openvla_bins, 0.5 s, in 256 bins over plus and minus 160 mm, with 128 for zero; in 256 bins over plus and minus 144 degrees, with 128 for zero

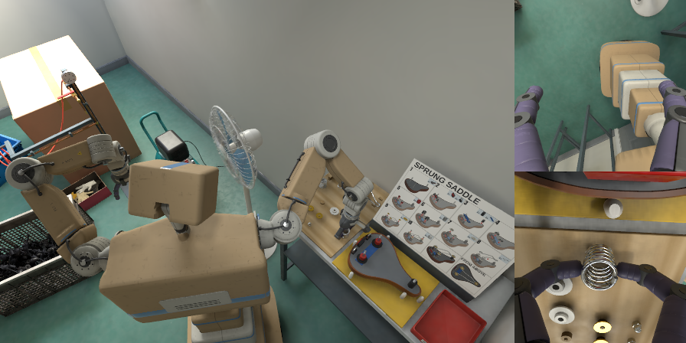R 364 254 1277, 6 63 77, -76 53 -38, 32, tips 0 -26 130, 0 23 130. L -464 88 1184, 6 63 77, 99 -14 3, 126, tips 0 75 146, 0 -74 147. Base. Camera 1203, -7 -63 -77

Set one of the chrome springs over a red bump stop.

128 124 124 128 128 128 35 128 128 128 128 128 128 128 128 128 128 128 128 255 128 128 128 128 128 128 128 128 128
